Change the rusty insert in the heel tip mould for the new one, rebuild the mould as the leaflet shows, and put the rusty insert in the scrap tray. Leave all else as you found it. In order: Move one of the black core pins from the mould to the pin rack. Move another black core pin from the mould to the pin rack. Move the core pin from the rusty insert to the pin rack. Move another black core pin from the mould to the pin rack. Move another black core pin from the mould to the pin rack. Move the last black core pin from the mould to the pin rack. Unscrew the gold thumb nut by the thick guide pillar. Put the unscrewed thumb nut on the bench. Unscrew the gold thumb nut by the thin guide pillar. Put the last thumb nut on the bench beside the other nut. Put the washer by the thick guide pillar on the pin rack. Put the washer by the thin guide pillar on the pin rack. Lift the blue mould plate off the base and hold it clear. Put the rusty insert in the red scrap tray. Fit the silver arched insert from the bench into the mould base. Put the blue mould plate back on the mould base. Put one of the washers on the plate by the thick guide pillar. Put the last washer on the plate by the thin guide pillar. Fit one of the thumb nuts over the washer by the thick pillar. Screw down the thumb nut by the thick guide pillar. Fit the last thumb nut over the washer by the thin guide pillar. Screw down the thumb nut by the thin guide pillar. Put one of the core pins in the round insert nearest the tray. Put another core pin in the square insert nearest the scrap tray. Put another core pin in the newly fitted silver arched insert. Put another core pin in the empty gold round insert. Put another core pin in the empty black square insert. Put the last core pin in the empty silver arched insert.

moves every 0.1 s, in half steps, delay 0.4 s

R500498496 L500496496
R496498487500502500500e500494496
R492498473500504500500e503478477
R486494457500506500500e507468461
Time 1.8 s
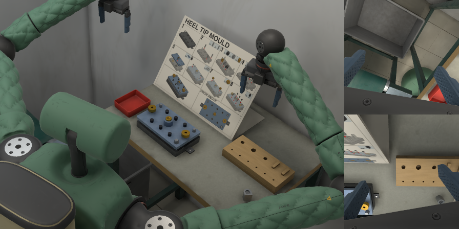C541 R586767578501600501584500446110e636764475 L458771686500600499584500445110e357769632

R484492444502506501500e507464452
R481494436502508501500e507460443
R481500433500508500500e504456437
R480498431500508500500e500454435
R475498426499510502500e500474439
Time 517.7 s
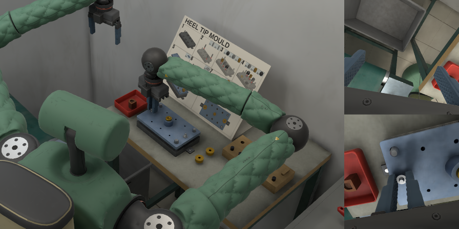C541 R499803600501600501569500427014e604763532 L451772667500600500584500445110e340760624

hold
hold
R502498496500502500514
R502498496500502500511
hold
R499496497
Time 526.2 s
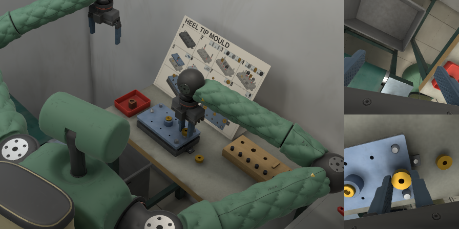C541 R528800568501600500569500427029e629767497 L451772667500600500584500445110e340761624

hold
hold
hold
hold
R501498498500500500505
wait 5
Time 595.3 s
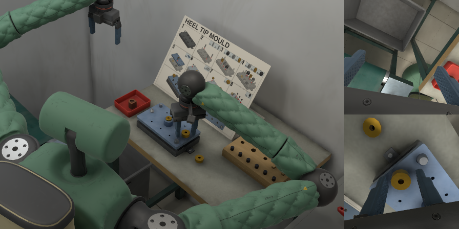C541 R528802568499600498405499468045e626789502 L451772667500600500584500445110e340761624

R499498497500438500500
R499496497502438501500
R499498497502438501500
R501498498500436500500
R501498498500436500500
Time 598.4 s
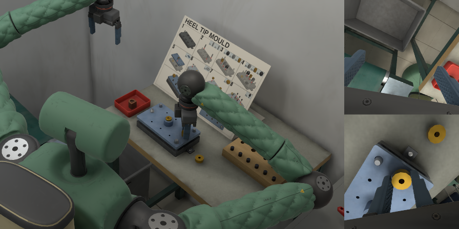C541 R528802568501600499505499400029e624794504 L451772667500600500584500445110e340761624

R502498496
hold
hold
hold
R501498498
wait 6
R499498497500512500500
R499498497500542500500
R499498497500568500500
R499498497500580500500
R501498498500582500500
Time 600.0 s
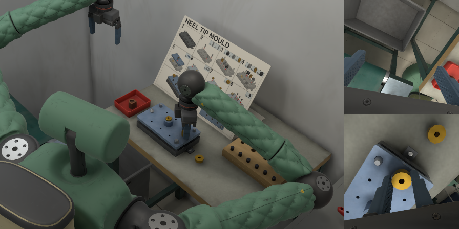C541 R528802568500600499502499400029e624794504 L451772667500600500584500445110e340761624

R501498498498580499500
R501498498498580499500
R500496496500582500500
R500496496500582500500
R500496496500580500500
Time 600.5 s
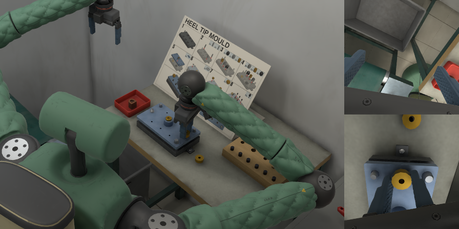C541 R528802568500600499438499422029e625791503 L451772667500600500584500445110e340761624

R499496497500582500500
R499496497500582500500
R501496498500580500500
R501496498500580500500
R501496498498580499500
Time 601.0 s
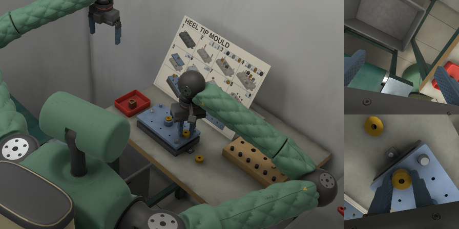C541 R529802568499600499402499478029e626789502 L451772667500600500584500445110e340761624

R501496498497582501500
R499496497500582500500
R499496497501580498500
R499496497500580500500
R499496497500578500500
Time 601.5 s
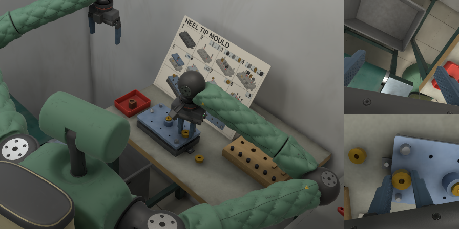C541 R528802568498600498418499557029e627786501 L451772667500600500584500445110e340761624

R499496497500582500500
R499496497500570500500
R499496497499538502500
R501496498499512502500
hold
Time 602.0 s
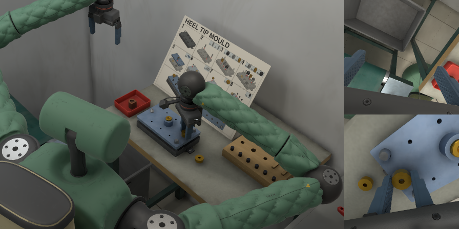C541 R528802568498600500478499598029e628782500 L451772667500600500584500445110e340761624

hold
R501498498500500500516
hold
hold
hold
hold
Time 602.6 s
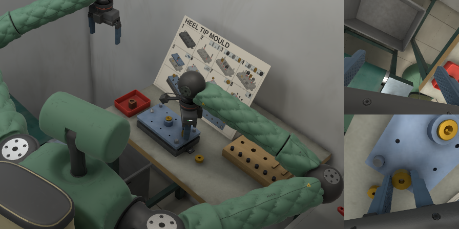C541 R528802568498600500495500600029e628782500 L451772667500600500584500445110e340761623

hold
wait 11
R500498496500490500500
R500498496500466500500
R499496497502446501500
R499496497502438501500
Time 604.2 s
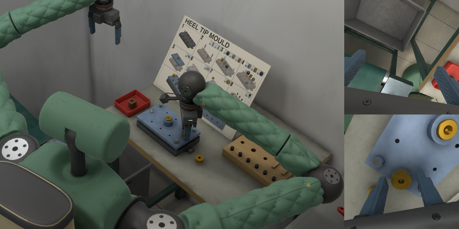C541 R528802568498600500495500600045e628782500 L451772667500600500584500445110e340761624

R499498497502438501500
R499498497500436500500
R501498498500436500500
R501498498502436501500
R501498498502438501500
